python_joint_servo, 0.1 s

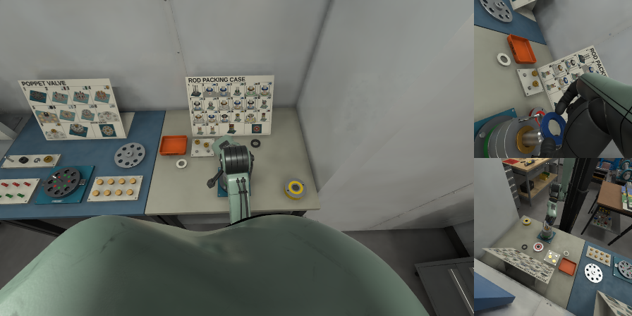R joints -40 -1 134 3 -92 -30, 413 294 203, 28 -10 -95, 41 91 2, 28, tips 22 24 130, 22 88 131, 8 54 76, -13 52 68. Torso joints 762. Base. Head 34 58. Camera 88 39 878, 44 30 -85, 56 -83 0
arm.servo_j([-0.701, -0.011, 2.341, 0.053, -1.609, -0.524])
arm.gripper.move(0.028)
arm.move_thumb(0.022, 0.024, 0.130)
arm.move_index(0.022, 0.088, 0.131)
arm.move_middle(0.008, 0.054, 0.076)
arm.move_ring(-0.013, 0.052, 0.068)
torso.move(0.762)
base.move(0.000, 0.000, 0.000)
head.move(0.598, 1.010)

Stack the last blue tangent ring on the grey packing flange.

arm.servo_j([-0.675, -0.041, 2.309, 0.063, -1.543, -0.566])
arm.gripper.move(0.013)
arm.move_thumb(0.023, 0.039, 0.124)
arm.move_index(0.024, 0.073, 0.125)
head.move(0.596, 1.010)
